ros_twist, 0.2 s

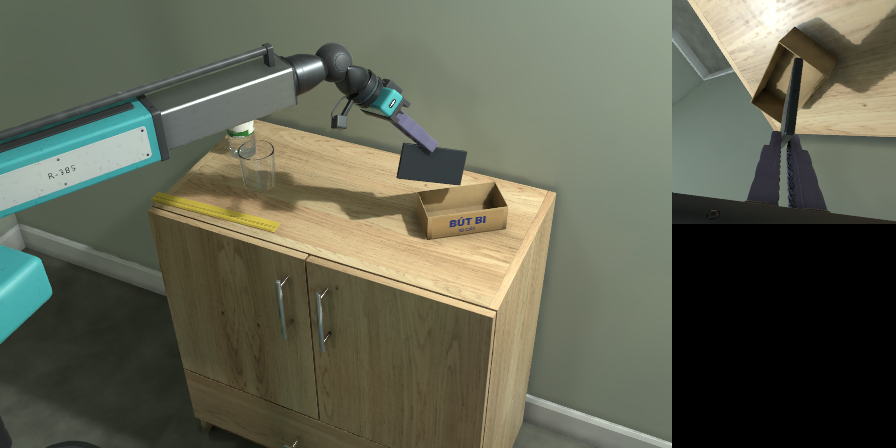R 792 -519 983, 35 -58 -74, 55 76 -34, 8. Camera -553 -1040 1943, 68 38 -63, 45 -89 -4

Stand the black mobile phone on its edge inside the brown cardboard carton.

twist: {linear: {x: 0.038, y: -0.057, z: -0.050}, angular: {x: -0.25, y: -0.53, z: -0.30}}
gripper: {position: 0.000}
